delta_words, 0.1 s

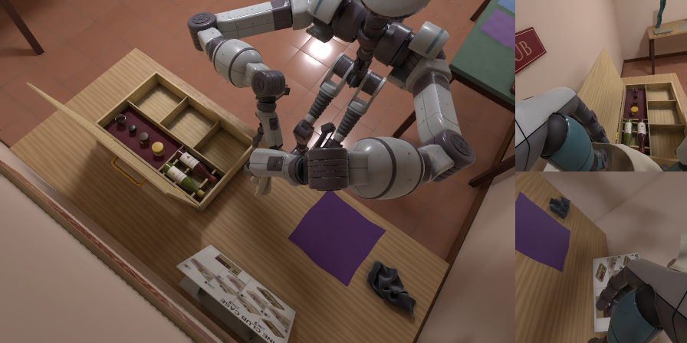R 94 1068 545, -34 93 -17, 42 -2 -91, 44, tips 21 25 153, 30 90 154, 6 90 155. L 88 819 368, 4 97 25, 99 0 -13, 0, tips 21 -50 151, 30 -69 153, 6 -68 153. Base. Camera 2197, 7 91 40, 100 -8 0

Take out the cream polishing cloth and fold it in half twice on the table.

R right 5 up 5 near 7 tipnear 5 ccw 3 tipleft 8 open 1t500500500i500500500m500500500 L left 1 down 1 near 5 ccw 2t502494498i500505498m500501500 B500500500
